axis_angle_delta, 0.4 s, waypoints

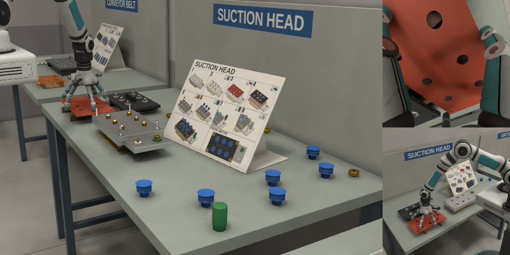R 471 418 42, 0 7 -100, 7 100 7, 158, tips 0 -115 130, 86 -26 146, 69 95 130, -69 94 130, -86 -26 146. Base. Camera -127 -1330 526, 51 80 -31, 84 -54 0

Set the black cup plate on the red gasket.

position: 0.0 -4.4 6.0; rotation: 1.00 -0.01 -0.09 0.2; thumb: 0.0 -0.3 -0.3; index: -1.4 0.2 0.4; middle: 0.0 0.0 0.0; ring: 0.0 0.0 0.0; little: 1.4 0.2 0.4
base: 0.0 0.0 0.0
